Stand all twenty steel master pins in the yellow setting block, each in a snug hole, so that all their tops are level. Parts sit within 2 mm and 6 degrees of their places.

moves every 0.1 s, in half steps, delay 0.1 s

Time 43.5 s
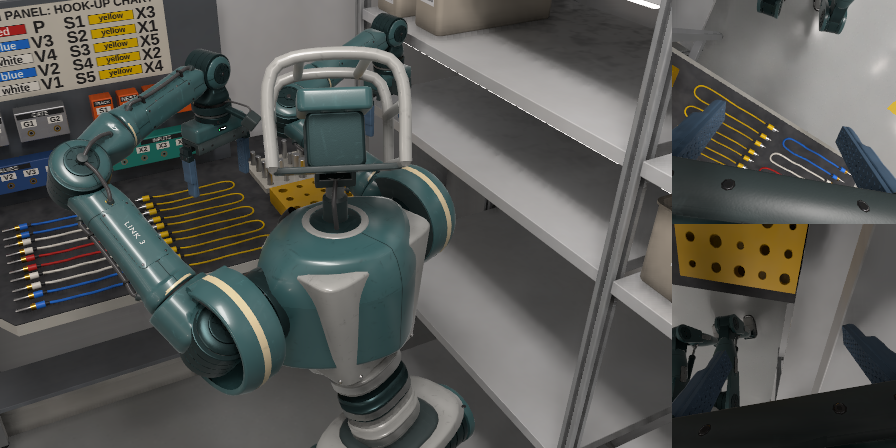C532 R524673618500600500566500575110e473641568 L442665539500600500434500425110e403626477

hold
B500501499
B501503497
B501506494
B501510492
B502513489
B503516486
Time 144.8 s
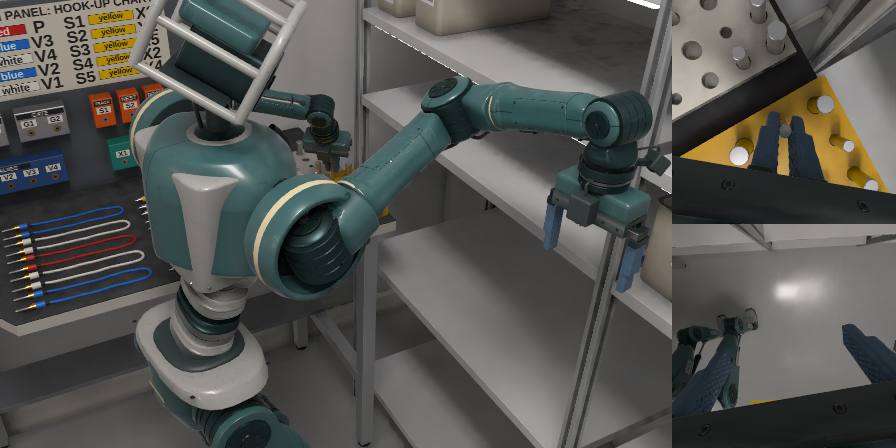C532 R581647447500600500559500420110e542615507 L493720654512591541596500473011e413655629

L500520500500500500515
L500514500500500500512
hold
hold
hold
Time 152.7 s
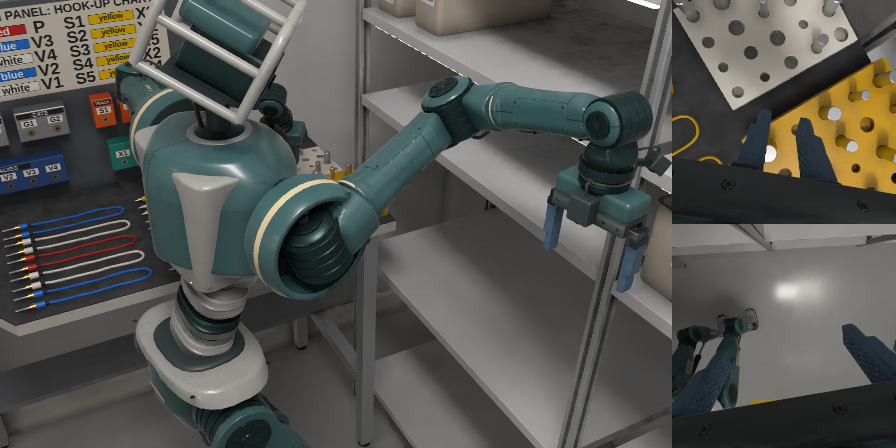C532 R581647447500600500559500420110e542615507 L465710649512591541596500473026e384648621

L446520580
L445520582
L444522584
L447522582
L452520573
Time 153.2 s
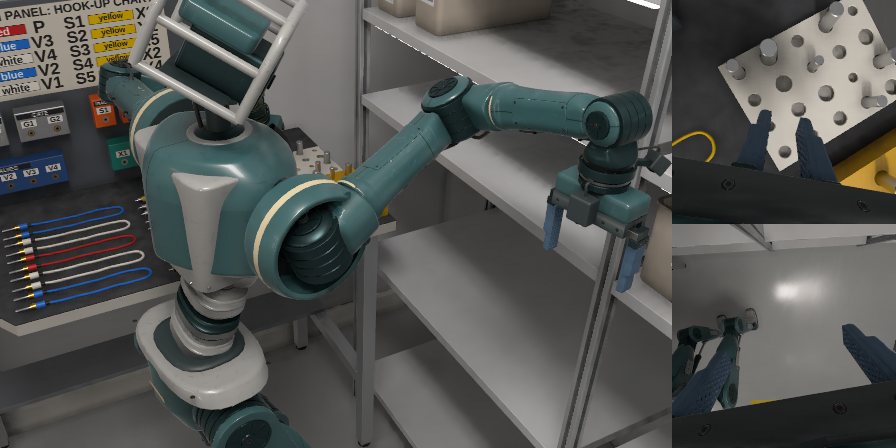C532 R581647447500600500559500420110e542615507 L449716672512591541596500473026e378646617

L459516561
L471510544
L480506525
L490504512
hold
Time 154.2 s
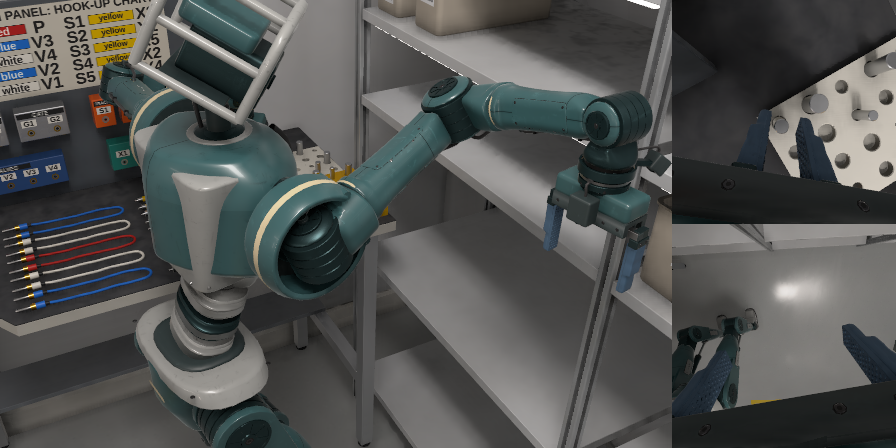C532 R581647447500600500559500420110e542615507 L439723687512591541596500473026e379647618

L500530500
L500516500
hold
hold
L500500500500500500474
hold
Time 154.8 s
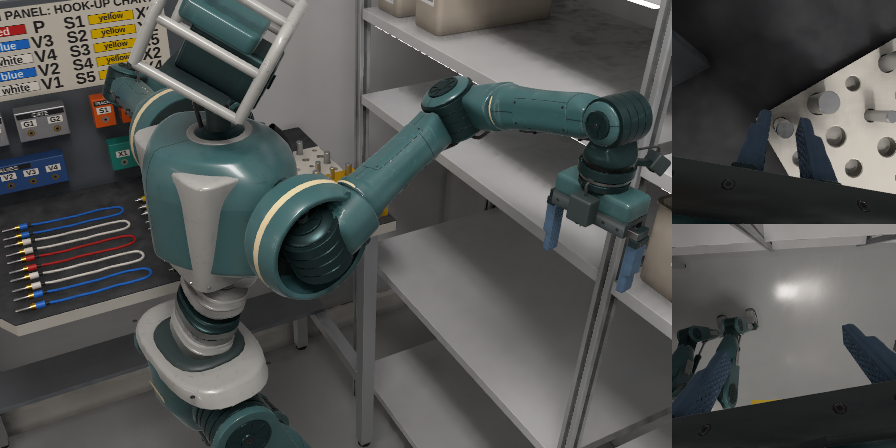C532 R581647447500600500559500420110e542615507 L439728687512591541596500473026e381648619

L500502500
hold
hold
hold
L500484500
L502464501
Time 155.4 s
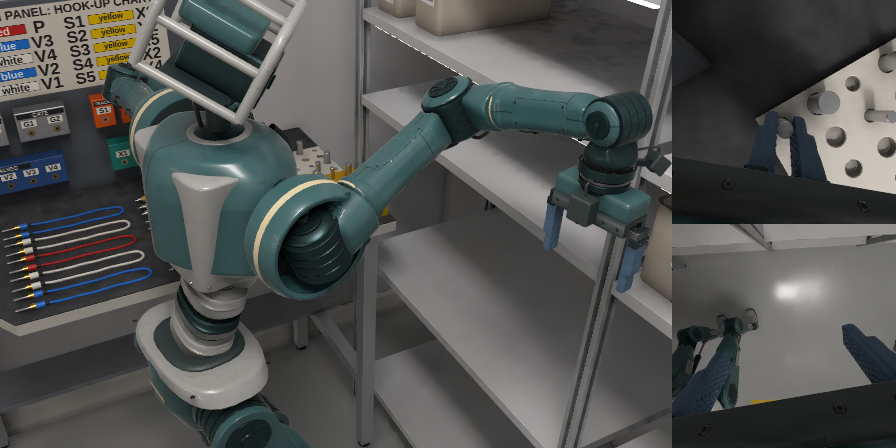C532 R581647447500600500559500420110e542615507 L439728686512591541596500473014e381648619

L502434499
L504412493
L518408480
L537420465
L556446450
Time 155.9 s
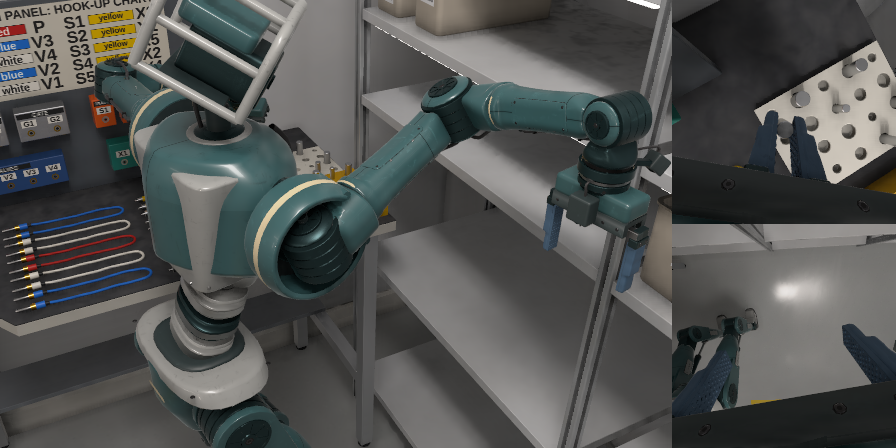C532 R581647447500600500559500420110e542615507 L442708683512590541596500473014e377645616

L570472439
L578492433
L581502430
L581508428
L579510429
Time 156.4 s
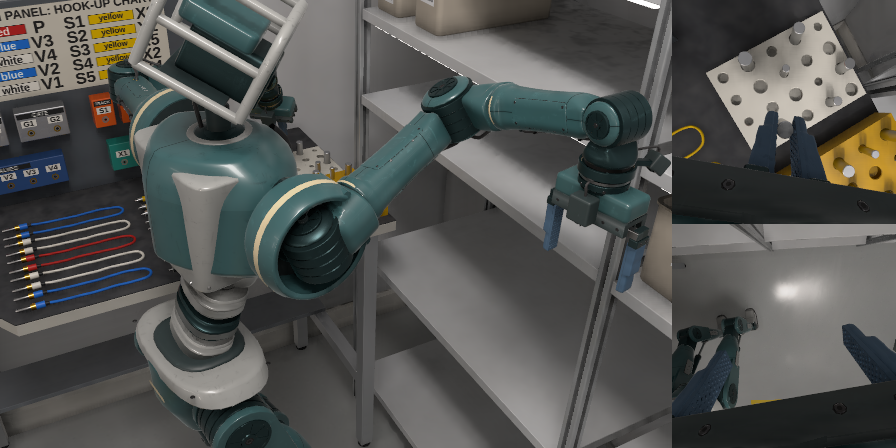C532 R581647447500600500559500420110e542615507 L462703666512590541596500473014e383647620

L577510429e561516526
L577508429e564512525
L576504431
L576504431
L578506427
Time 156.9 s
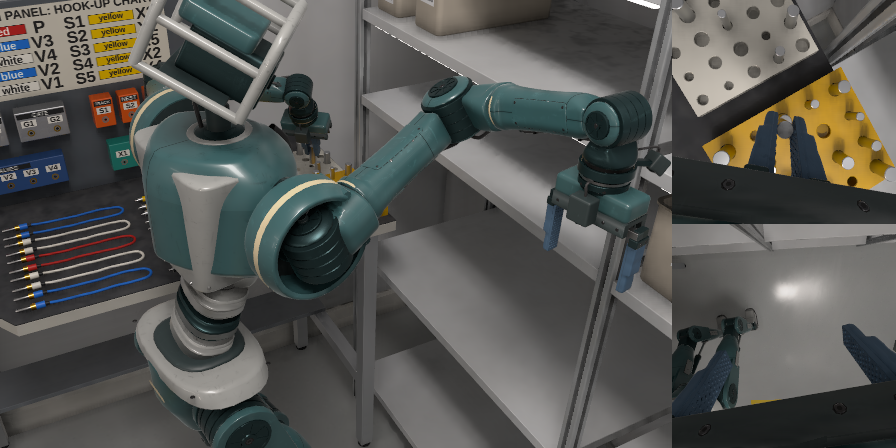C532 R581647447500600500559500420110e542615507 L483705647512590541596500473014e399651627

L576508424
L575512428
L573518434
L562534445e574518495
L543546458
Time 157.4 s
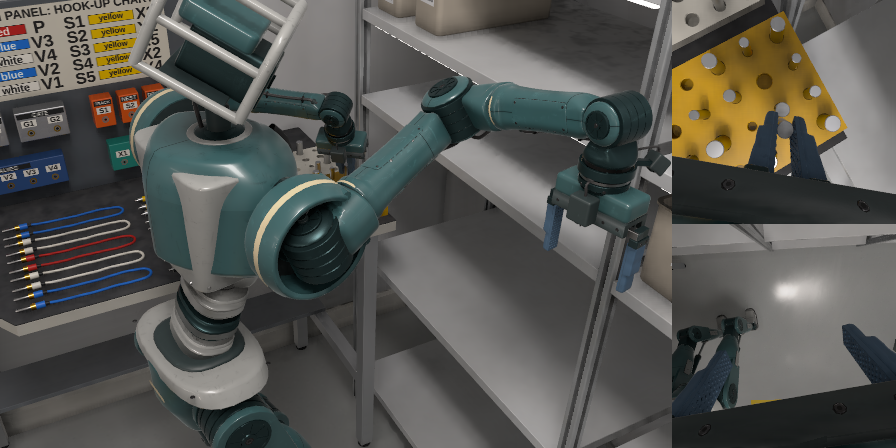C532 R581647447500600500559500420110e542615507 L504709628512591541596500473014e424658629

L524542476
L508534488
L501518496
hold
hold
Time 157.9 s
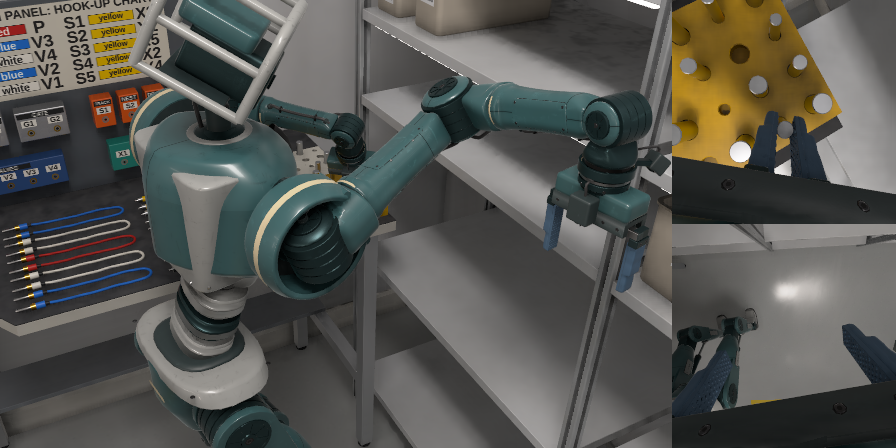C532 R581647447500600500559500420110e542615507 L508717623512590541596500473014e432662628

hold
L499502502
L499506502
L500508500
L501508498
L501510498
L500512500
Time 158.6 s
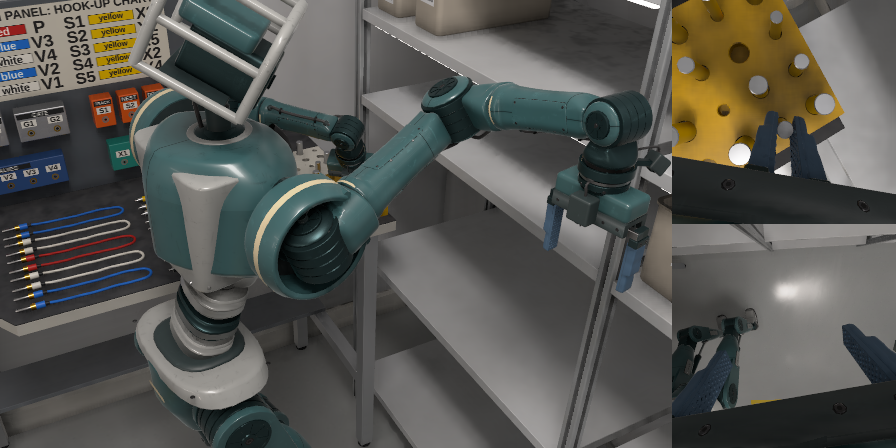C532 R581647447500600500559500420110e542615507 L508719623512590541596500473014e432662627

L500516500
L501520498500500500514
L501514498500500500512
hold
hold
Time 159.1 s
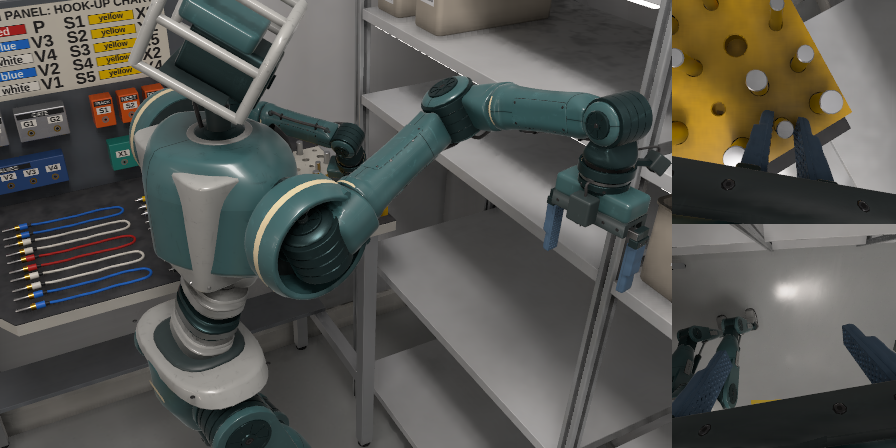C532 R581647447500600500559500420110e542615507 L508723623512591541596500473026e432664627

hold
hold
L502482501
L501458502
L495430509
L488418521500500500504
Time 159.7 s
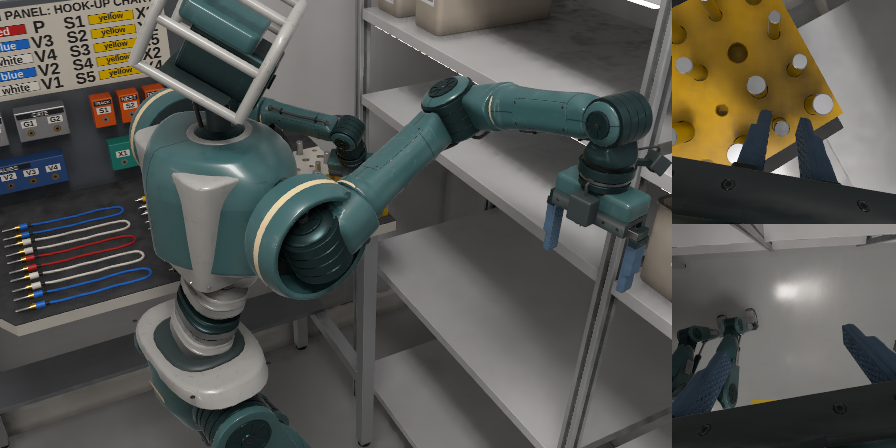C532 R581647447500600500559500420110e542615507 L508717623512591541596500473026e432663627

L474440553
L461476583
L454502601
L451516603
L450522600
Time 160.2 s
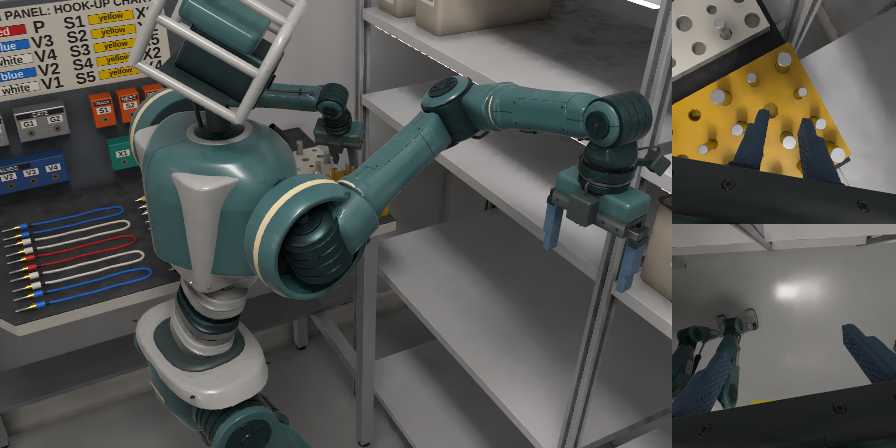C532 R581647447500600500559500420110e542615507 L499708642512591541596500473030e420656629

L451522596
L453520597
L455520597
L453522597e478490498
L451524596e482496497
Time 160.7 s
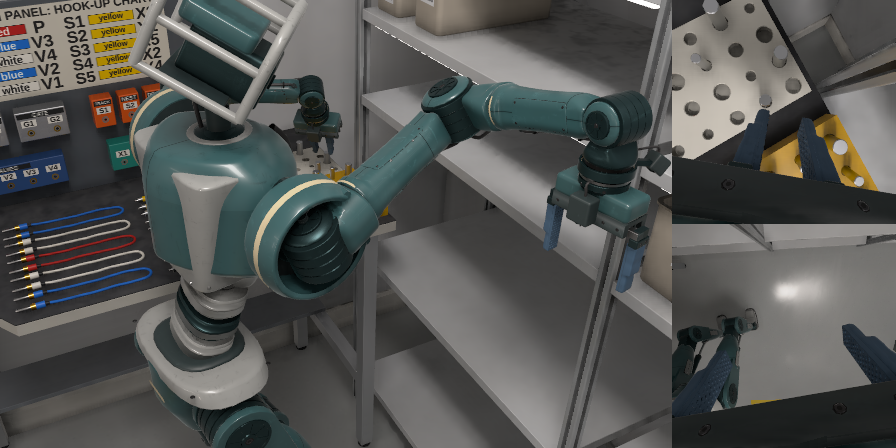C532 R581647447500600500559500420110e542615507 L486714669512591541596500473030e408656628

L451522596e490504497
L451522596e504504501
L457520590
L463518577
L473512557
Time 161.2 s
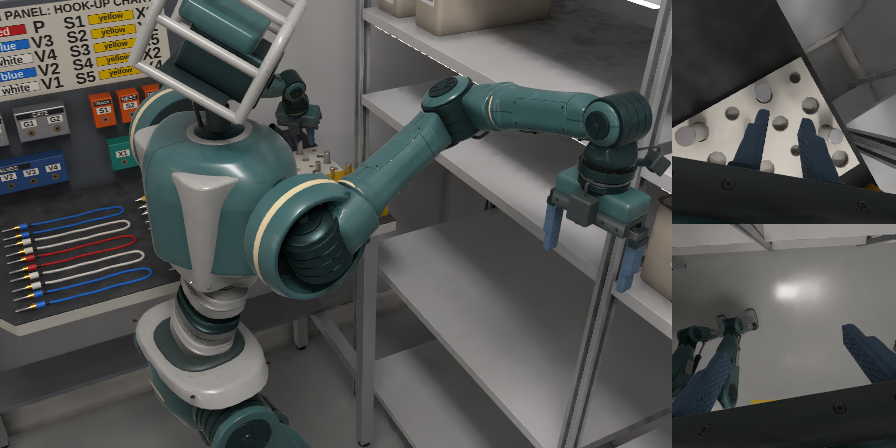C532 R581647447500600500559500420110e542615507 L473720695512591541596500473030e407656628

L485506537
L493502517
hold
hold
hold
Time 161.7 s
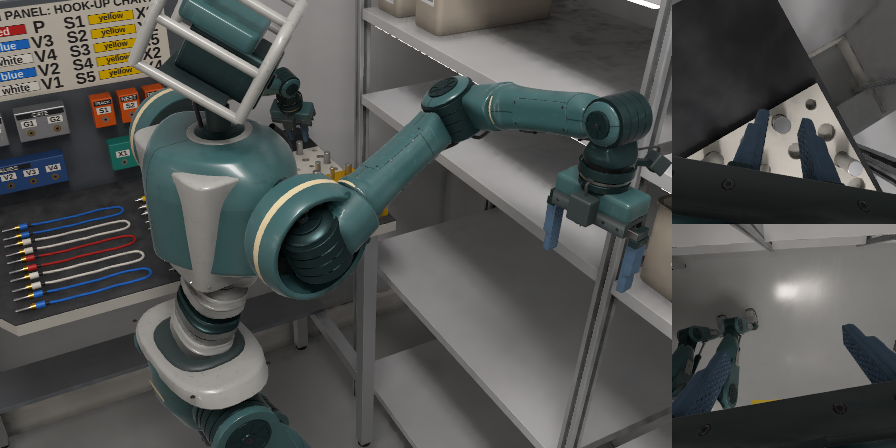C532 R581647447500600500559500420110e542615507 L470721702512590541596499473030e410657628

L502516501
L502532501
L502534501
L500528500
L501516498
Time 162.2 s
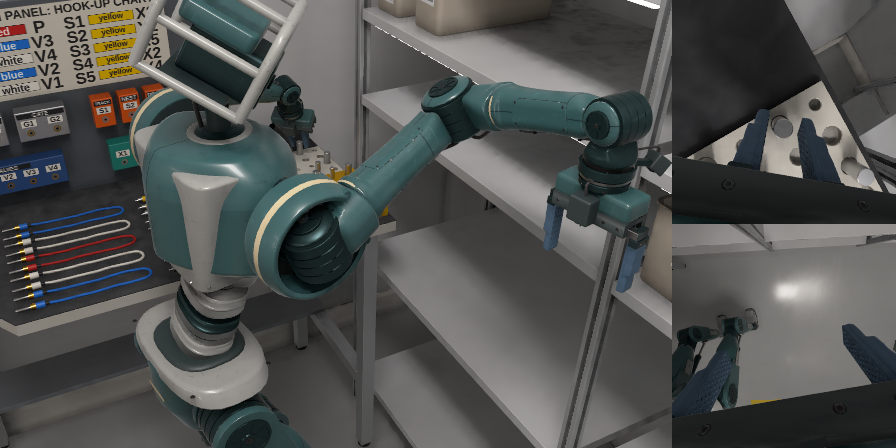C532 R581647447500600500559500420110e542615507 L470727702512590541596500473030e411659628

hold
hold
L500500500500500500470
hold
L499500502
hold
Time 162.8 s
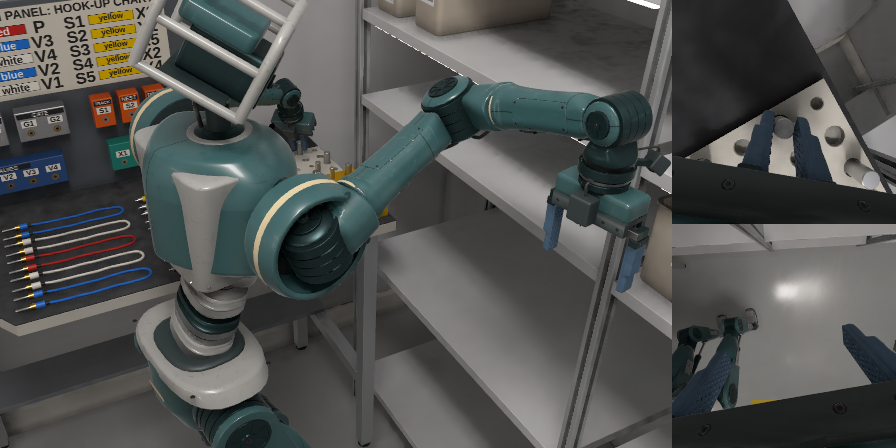C532 R581647447500600500559500420110e542615507 L470728702512590541596500473018e411660628

hold
hold
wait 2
L500484500
L500462500
L501432498
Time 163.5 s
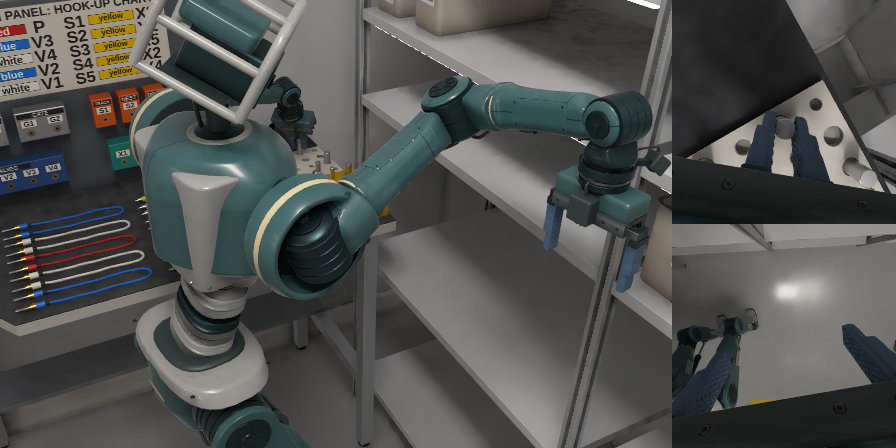C532 R581647447500600500559500420110e542615507 L470726702512590541596500473017e411659628

L500414492
L499418466
L500436435
L498462412
L498486399
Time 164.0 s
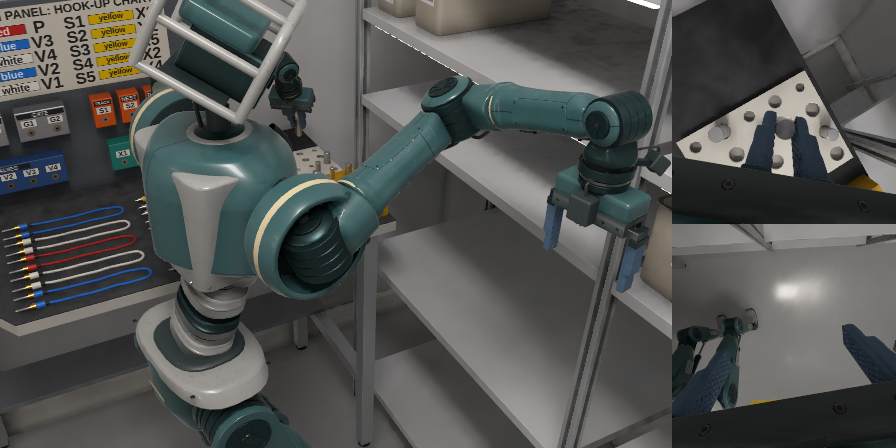C532 R581647447500600500559500420110e542615507 L470706692512590541596500473017e403653628

L498500393
L496504393
L494506392
L492506391
L493506390
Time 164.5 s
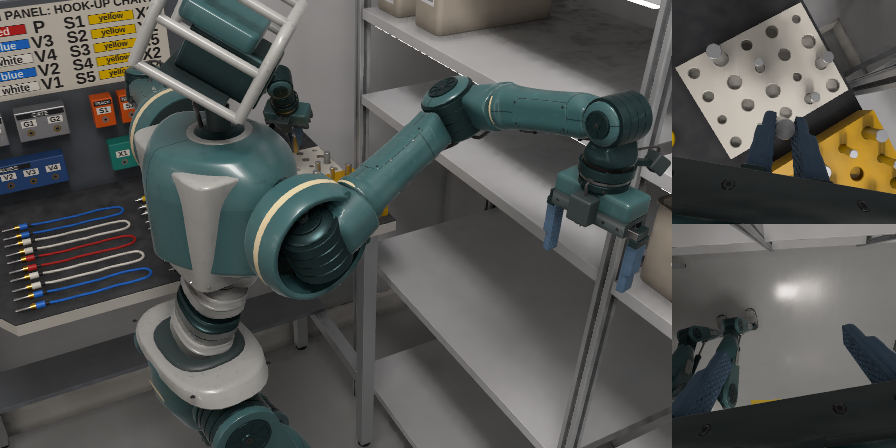C532 R581647447500600500559500420110e542615507 L469706663512590542596500473017e390650624

L494508390
L494510392
L493516396
L494532415
L495548438
